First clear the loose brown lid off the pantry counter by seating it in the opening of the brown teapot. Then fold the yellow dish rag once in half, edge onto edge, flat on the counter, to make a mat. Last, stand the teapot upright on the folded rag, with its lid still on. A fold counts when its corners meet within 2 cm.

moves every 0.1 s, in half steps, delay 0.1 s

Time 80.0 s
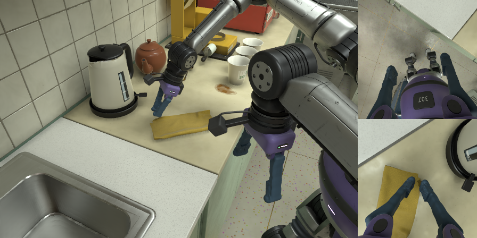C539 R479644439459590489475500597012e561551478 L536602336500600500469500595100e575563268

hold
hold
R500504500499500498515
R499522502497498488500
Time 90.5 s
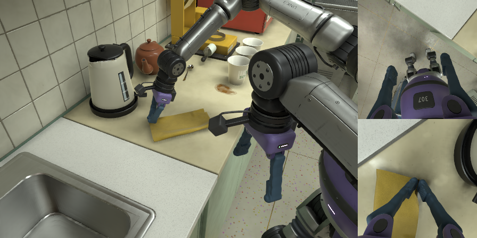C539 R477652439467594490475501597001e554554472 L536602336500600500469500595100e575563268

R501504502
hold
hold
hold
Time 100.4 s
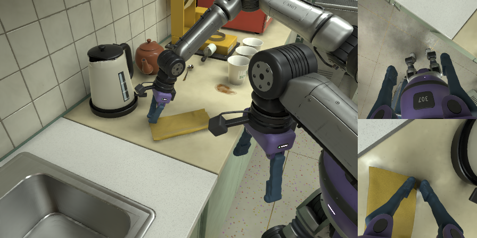C539 R476651443467594491474500597012e555555474 L536602336500600500469500595100e575563268

R496440524496510501500
R500436529492524502500
R502446537486536502500e537488527
R501462541480546502500
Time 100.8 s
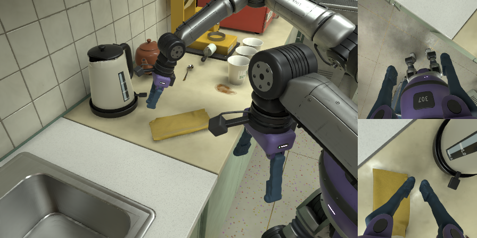C539 R476638449464593491490506599012e563552480 L536602336500600500469500595100e575563268

R502474543478552502500
R505480544478554502500
R506478544476552503500
R506478542474552503500e539516528
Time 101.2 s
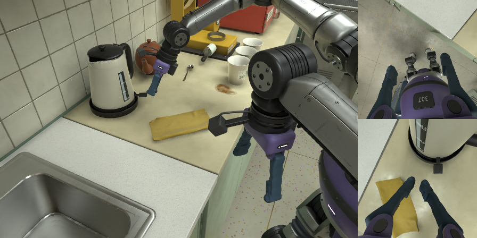C539 R477633459458590489529524593012e572555487 L536602336500600500469500595100e575563268

R502480543474552503500e536512523
R500480544474550503500
R501482546473550501500
R501484546471550502500e529508514
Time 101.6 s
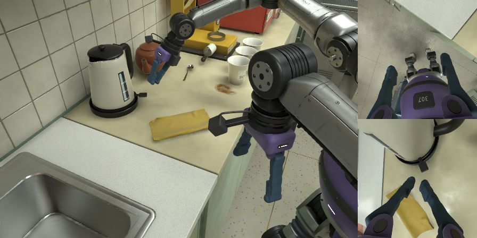C539 R478628469452587488560543568012e579559492 L536602336500600500469500595100e575563268

R501486546470548503500e524498510
R499486546469548501500e518492505
R497488549469548501500e516490504
R495490549469548501500e513490502
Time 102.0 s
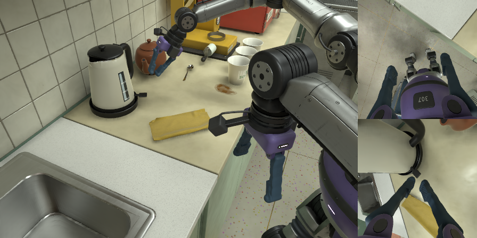C539 R477626479446583487578555529012e584558494 L536602336500600500469500595100e575563268

R495490547467548501500
R494492550465546502500
R492494550465544502500
R492496550465544500500
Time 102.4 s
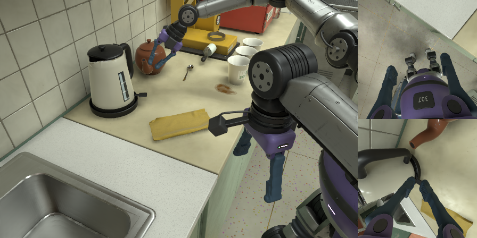C539 R476624490440579485580558485012e586559495 L536602336500600500469500595100e575563268

R492496550465544500500
R490496551463544500500
R490496551463544500500
R489496549463542500500
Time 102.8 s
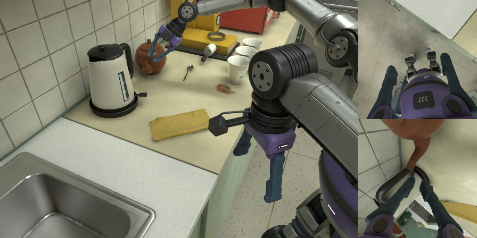C539 R474623501435574484568548444012e586563496 L536602336500600500469500595100e575563268

R491498542466536499500
R495498533473528500500
R496498522484518501500
hold
